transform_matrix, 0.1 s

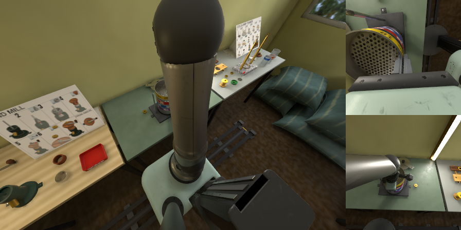R 379 -163 208, 0 0 -100, -100 -1 0, 2. Camera -10 110 731, 45 -31 -84, -57 -82 0
matrix: 0.012 -1.000 -0.001 0.379 -1.000 -0.012 -0.001 -0.163 0.001 0.001 -1.000 0.208; gripper: 0.002

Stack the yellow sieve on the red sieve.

matrix: 0.012 -1.000 0.004 0.380 -1.000 -0.012 -0.001 -0.164 0.001 -0.004 -1.000 0.207; gripper: 0.000
